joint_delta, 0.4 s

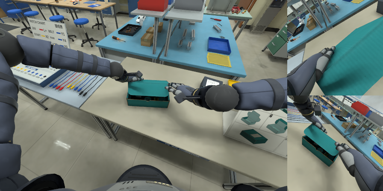R joints 116 54 -124 142 46 -58 97, 420 -130 176, 4 18 -98, 98 16 7, 30, tips 56 104 75, 27 143 97, 4 154 102, -17 145 97, -40 122 86. L joints 108 27 -131 99 70 -34 76, 575 79 93, -12 -12 -99, -97 23 9, 29, tips 56 -104 74, 27 -143 97, 4 -153 102, -17 -145 98, -40 -123 85. Torso joints 677. Base. Head 2 50. Camera 125 1 584, 64 3 -77, 4 -100 0

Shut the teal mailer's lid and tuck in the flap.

R421312557488466447613501t501500500i500500500m500499500r500500500l500500500 L413474582442481456461500t499500500m500501501l500500500 B500500500
